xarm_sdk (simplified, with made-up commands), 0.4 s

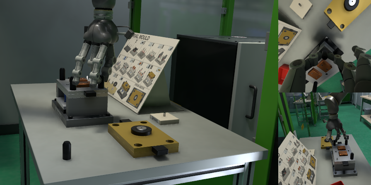R 531 -247 149, 0 0 -100, -85 -52 0, 15, tips 0 -20 176, 30 95 176, 0 18 178, -30 95 176. Camera 41 -1190 340, 55 81 -22, 83 -55 5
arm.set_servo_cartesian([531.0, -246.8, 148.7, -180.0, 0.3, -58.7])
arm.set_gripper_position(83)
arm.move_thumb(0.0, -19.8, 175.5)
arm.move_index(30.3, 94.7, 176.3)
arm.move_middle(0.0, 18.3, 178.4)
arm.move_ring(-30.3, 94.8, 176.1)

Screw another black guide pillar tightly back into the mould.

arm.set_servo_cartesian([532.1, -247.5, 149.1, -180.1, 0.3, -21.7])
arm.set_gripper_position(125)
arm.move_thumb(0.0, -23.6, 175.7)
arm.move_index(30.3, 94.9, 175.9)
arm.move_middle(0.0, 21.3, 178.6)
arm.move_ring(-30.3, 95.4, 175.2)
